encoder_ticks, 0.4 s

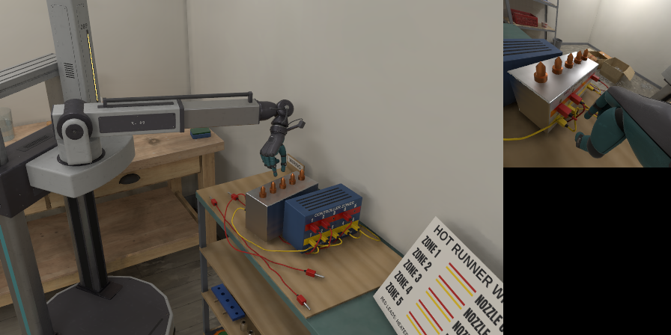R joints -39 88 257 -33 -109 147, 661 341 984, 29 -6 -95, -29 -96 -3, 11, tips 15 26 122, 15 70 123, 7 35 82, -9 31 78, -18 32 70. Torso joints 704. Base. Camera 1206 -1182 1884, -35 80 -48, 92 40 1
1605,3046,257,1669,813,3720,11,15,26,122,15,70,123,7,35,82,-9,31,78,-18,32,70,704,0,0,2048

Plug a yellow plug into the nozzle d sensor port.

1573,3044,230,1626,900,3586,10,15,28,122,15,67,123,7,37,87,-9,31,77,-18,32,70,704,0,0,2048
